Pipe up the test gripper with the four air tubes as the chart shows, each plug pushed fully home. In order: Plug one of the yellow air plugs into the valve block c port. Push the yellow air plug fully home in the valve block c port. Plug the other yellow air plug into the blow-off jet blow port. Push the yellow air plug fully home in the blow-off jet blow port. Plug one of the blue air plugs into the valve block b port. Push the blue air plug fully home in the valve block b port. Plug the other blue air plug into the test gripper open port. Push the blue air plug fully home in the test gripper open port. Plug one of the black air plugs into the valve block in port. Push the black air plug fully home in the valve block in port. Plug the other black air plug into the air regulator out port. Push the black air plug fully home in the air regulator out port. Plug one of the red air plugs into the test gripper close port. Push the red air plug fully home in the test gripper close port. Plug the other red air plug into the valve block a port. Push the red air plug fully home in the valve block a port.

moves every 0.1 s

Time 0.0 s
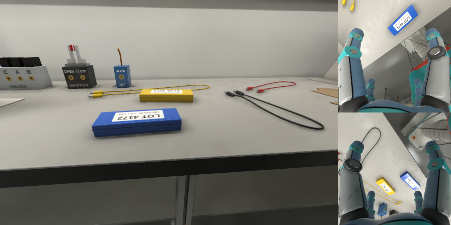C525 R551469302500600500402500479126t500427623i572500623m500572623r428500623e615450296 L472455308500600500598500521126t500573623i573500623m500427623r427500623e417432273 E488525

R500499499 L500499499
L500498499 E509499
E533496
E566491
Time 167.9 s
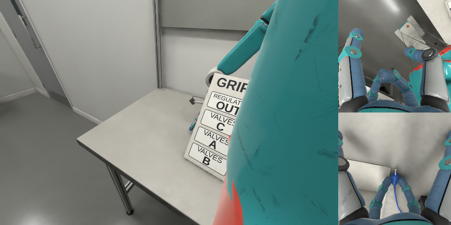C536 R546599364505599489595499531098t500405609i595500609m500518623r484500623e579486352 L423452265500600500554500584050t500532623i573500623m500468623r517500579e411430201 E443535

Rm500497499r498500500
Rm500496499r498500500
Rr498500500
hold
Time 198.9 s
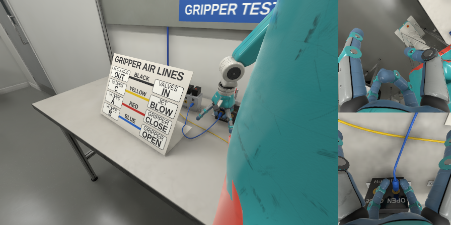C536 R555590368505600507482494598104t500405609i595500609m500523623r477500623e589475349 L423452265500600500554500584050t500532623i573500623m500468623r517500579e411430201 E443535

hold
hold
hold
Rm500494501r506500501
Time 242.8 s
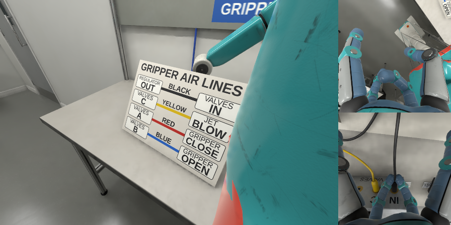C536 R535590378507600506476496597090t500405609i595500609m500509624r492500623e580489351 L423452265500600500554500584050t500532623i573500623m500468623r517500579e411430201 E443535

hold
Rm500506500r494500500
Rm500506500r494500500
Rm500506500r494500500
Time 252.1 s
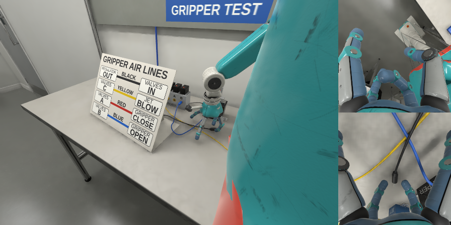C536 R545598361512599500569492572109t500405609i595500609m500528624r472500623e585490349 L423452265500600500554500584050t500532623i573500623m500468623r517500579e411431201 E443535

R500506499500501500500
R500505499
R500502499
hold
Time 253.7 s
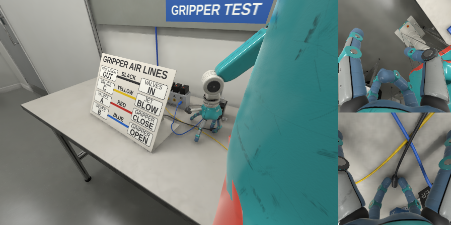C536 R544600361512599500570492571099t500405609i595500609m500518623r482500623e584492348 L423452265500600500554500584050t500532623i573500623m500468623r517500579e411431201 E443535

hold
R500499500m500493500r507500500
hold
hold
Rm500492499r509500498
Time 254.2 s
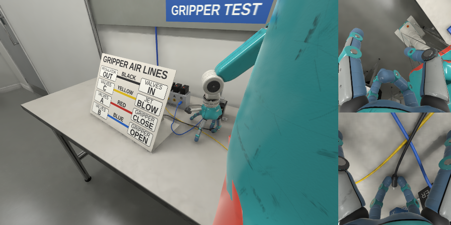C536 R544600361512599500570492571097t500405609i595500609m500516625r484500625e584492348 L423452265500600500554500584050t500532623i573500623m500468623r517500579e411431201 E443535

Rm500491498r510500497
Rm500489496r512500495
Rm500487494r513500494
hold
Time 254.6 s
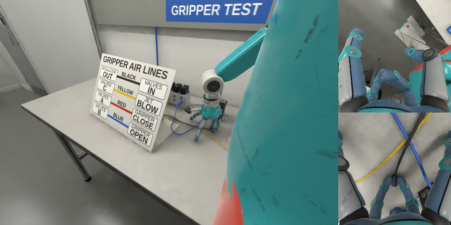C536 R544600361512599500570491571096t500405609i595500609m500515625r485500625e584492348 L423452265500600500554500584050t500532623i573500623m500468623r517500579e411431201 E443535

Rr513500494
Rm500487494
hold
hold
R500490499
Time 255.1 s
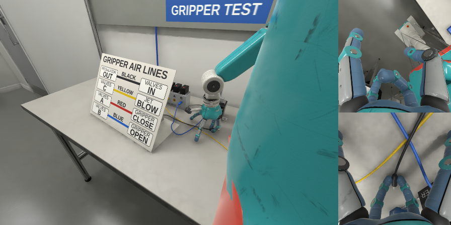C536 R544599361512599500570492571095t500405609i595500609m500515625r485500625e584492348 L423452265500600500554500584050t500532623i573500623m500468623r517500579e411431201 E443535

R500479499
R500470502500498500500
R500465503500496501500
R500463507500495501500
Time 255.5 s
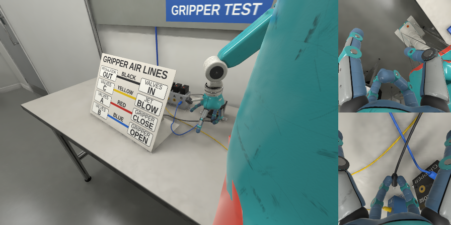C536 R544587362511599500567492574095t500405609i595500609m500515625r485500625e586483349 L423452265500600500554500584050t500532623i573500623m500468623r517500579e411431201 E443535

R500464510500494502500
R500464512500493502500
R502464513500493501500
R503464514499492502500
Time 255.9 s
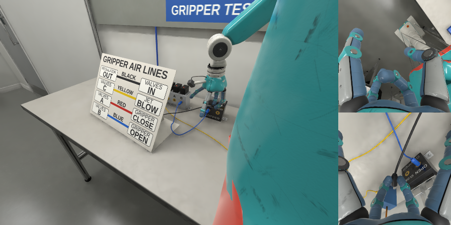C536 R544572368509600502559493580095t500405609i595500609m500514625r485500625e587468349 L423452265500600500554500584050t500532623i573500623m500468623r517500579e411431201 E443535

R504464514499491502500
R505464514500490502500
R506466514500490502500
R508467516499490503500
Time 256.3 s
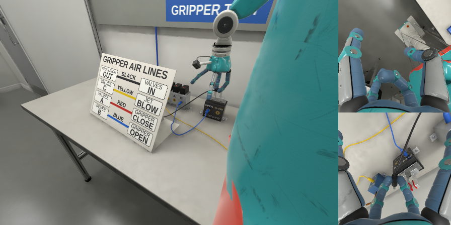C536 R546557374505600502546496588095t500405609i595500609m500514625r485500625e587453347 L423452265500600500554500584050t500532623i573500623m500468623r517500579e411431201 E443535

R509469517499489503500
R509475514499491502500
R507483510499494501500
R504491505
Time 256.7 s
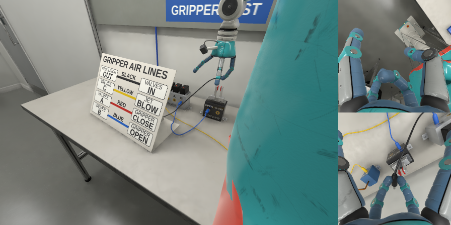C536 R549548379502600501536498593095t500405609i595500609m500514625r485500625e586444344 L423452265500600500554500584050t500532623i573500623m500468623r517500579e411431201 E443535

R502496501500499500500
R501498500
hold
hold
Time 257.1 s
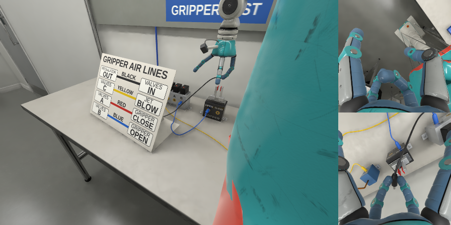C536 R549548380502600501536498593095t500405609i595500609m500514625r485500625e586443343 L423452265500600500554500584050t500532623i573500623m500468623r517500579e411431201 E443535

hold
B502500500
B510500500
B521500500
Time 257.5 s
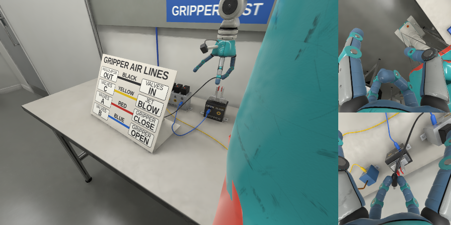C535 R549548380502600501536498593095t500405609i595500609m500514625r485500625e586444344 L423452265500600500554500584050t500532623i573500623m500468623r517500579e411431201 E443535

B531500500
L495501503 B539500501
B548500501
B556500501
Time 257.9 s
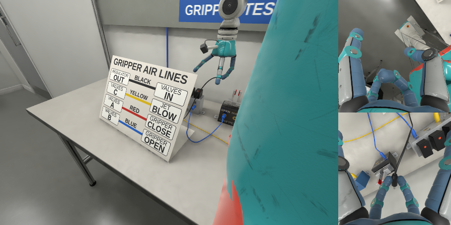C535 R549548380502600501536498593095t500405609i595500609m500514625r485500625e588443342 L423453265500600500554500584050t500532623i573500623m500468623r517500579e413431200 E443535

B561500501
B565500502
B567500502
B567500502
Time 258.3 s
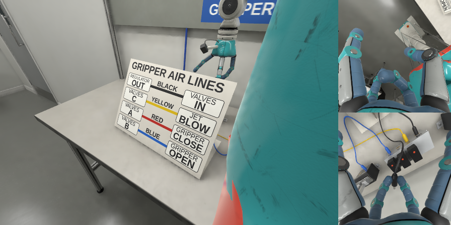C536 R550548380503600501536498593095t500405609i595500609m500514625r485500625e590443341 L423453265500600500554500584050t500532623i573500623m500468623r517500579e414431199 E443535

B565501502
B561501502
B556501499
B549501498
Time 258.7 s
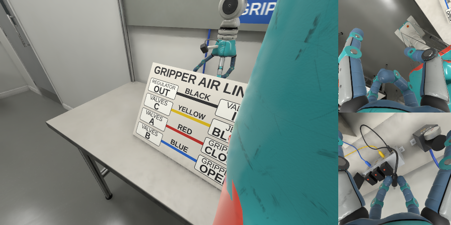C536 R550548379503600501536498593095t500405609i595500609m500514625r485500625e589443342 L423453265500600500555500584050t500532623i573500623m500468623r517500579e413431199 E443535

B539501498
B529501498
B519501497
hold
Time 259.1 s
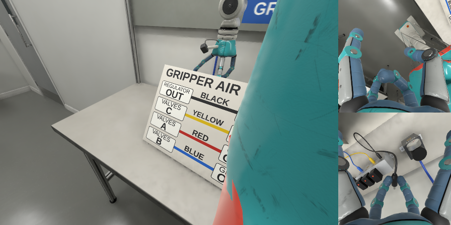C536 R550548379503600501536498593095t500405609i595500609m500514625r485500625e587443343 L423453265500600500555500584050t500532623i573500623m500468623r517500579e412431200 E443535

hold
hold
hold
hold
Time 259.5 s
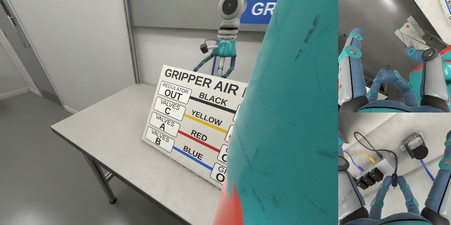C536 R549548380502600501536498593095t500405609i595500609m500514625r485500625e586443344 L423453265500600500554500584050t500532623i573500623m500468623r517500579e410431201 E443535

hold
hold
hold
R501504497
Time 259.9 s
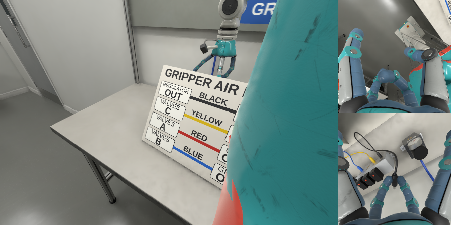C536 R549548380502600501536498593095t500405609i595500609m500514625r485500625e586443344 L423453265500600500554500584050t500532623i573500623m500468623r517500579e410431201 E443535

R500511496500500501500
R499516495499500502500 L500499500
R499519493
R498521491500500502500
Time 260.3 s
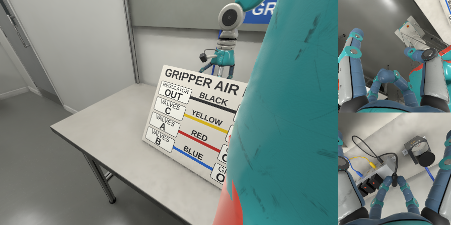C536 R549556377501600500536500593095t500405609i595500609m500514625r485500625e587448345 L423453265500600500554500584050t500532623i573500623m500468623r517500579e411431201 E443535

R497520490
R496521490501499501500
R495521490501498501500
R494521490501498501500
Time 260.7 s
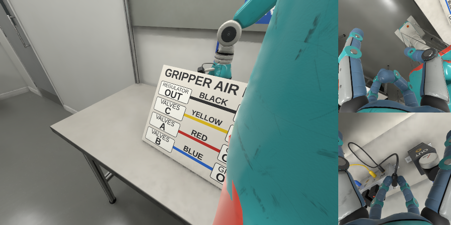C536 R547566373499600501534499594095t500405609i595500609m500514625r485500625e588456347 L423453265500600500554500584050t500532623i573500623m500468623r517500579e411431201 E443535

R494519491502498501500
R493519493502496500500
R491520495503493500500
R488519498503491500500
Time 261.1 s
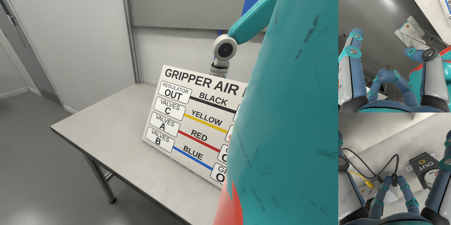C536 R543575370498600505527496596095t500405609i595500609m500514625r485500625e588466349 L423453265500600500554500584050t500532623i573500623m500468623r517500579e411431201 E443535

R485518499503491500500
R486514501503491499500
R488511503503490500500
R489509504502490500500
